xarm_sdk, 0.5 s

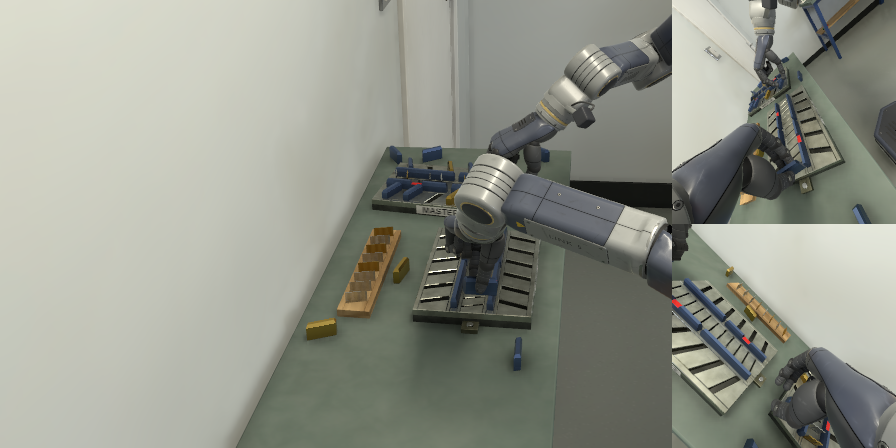R 429 -99 73, 8 1 -100, 97 21 8, 19, tips 15 30 125, 24 64 126, 6 64 126, -10 40 65, -22 39 58. L 443 205 81, 11 -6 -99, -17 98 -8, 5, tips 15 -36 124, 23 -56 125, 6 -56 126, -10 -43 56, -22 -42 51. Base. Camera 305 1344 759, 26 -85 -45, -97 -25 -8
right.set_servo_cartesian([429.4, -99.0, 72.8, 175.3, 0.7, 102.0])
right.set_gripper_position(171)
right.move_thumb(15.2, 29.6, 124.6)
right.move_index(23.6, 63.6, 125.9)
right.move_middle(6.1, 64.2, 125.6)
right.move_ring(-10.4, 40.4, 65.4)
right.move_little(-21.7, 39.2, 58.5)
left.set_servo_cartesian([442.7, 204.5, 80.6, -175.4, 5.6, -169.7])
left.set_gripper_position(43)
left.move_thumb(14.8, -36.4, 124.2)
left.move_index(23.2, -56.0, 125.4)
left.move_middle(6.2, -56.4, 125.6)
left.move_ring(-10.0, -43.1, 55.7)
left.move_little(-21.9, -41.9, 50.9)
base.move(0.0, 0.0, 0.0)

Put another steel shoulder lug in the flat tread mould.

right.set_servo_cartesian([422.1, -217.5, 69.2, 175.8, 0.2, 116.0])
right.move_thumb(15.1, 30.0, 124.7)
right.move_index(23.6, 63.7, 125.9)
right.move_ring(-10.4, 40.4, 66.5)
right.move_little(-20.9, 39.2, 59.7)
left.set_servo_cartesian([412.0, 181.2, 82.8, -175.2, 7.1, -190.1])
left.set_gripper_position(0)
left.move_thumb(16.8, -48.8, 119.9)
left.move_index(22.0, -49.2, 122.8)
left.move_middle(5.6, -50.3, 122.5)
left.move_ring(-10.2, -43.4, 55.6)
left.move_little(-21.5, -41.9, 50.8)
base.move(-0.2, 0.1, 0.0)
